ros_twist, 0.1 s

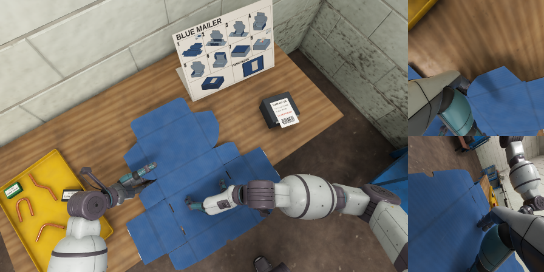R 568 -9 23, 58 1 -82, 3 100 4, 119, tips 20 -14 152, 29 130 153, 6 130 154. L 732 120 89, 0 -98 -22, 0 -22 98, 119, tips 21 14 152, 30 -130 153, 6 -130 155. Base. Camera 483 57 978, 28 -18 -94, -56 -83 0

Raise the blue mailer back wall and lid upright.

right_twist: {linear: {x: 0.000, y: 0.000, z: 0.000}, angular: {x: 0.00, y: 0.00, z: 0.00}}
right_gripper: {position: 0.119}
right_thumb: {thumb_x: 0.000, thumb_y: 0.000, thumb_z: 0.000}
right_index: {index_x: 0.000, index_y: 0.000, index_z: 0.000}
right_middle: {middle_x: 0.000, middle_y: 0.000, middle_z: 0.000}
left_twist: {linear: {x: 0.000, y: 0.000, z: 0.000}, angular: {x: 0.00, y: 0.00, z: 0.00}}
left_gripper: {position: 0.119}
left_thumb: {thumb_x: 0.000, thumb_y: 0.000, thumb_z: 0.000}
left_index: {index_x: 0.000, index_y: 0.000, index_z: 0.000}
left_middle: {middle_x: 0.000, middle_y: 0.000, middle_z: 0.000}
cmd_vel: {linear: {x: 0.000, y: 0.000}, angular: {z: 0.00}}
